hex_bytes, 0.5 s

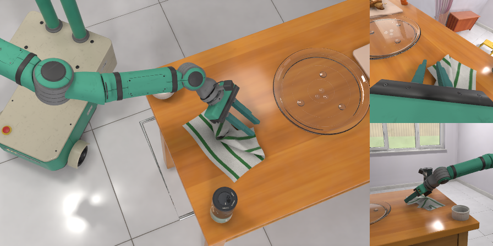R 207 1470 585, 71 61 -34, -43 0 -90, 32. Camera 1504, 0 93 38, 100 0 0

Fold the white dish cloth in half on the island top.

7DD84E8228037FF7F8C7B
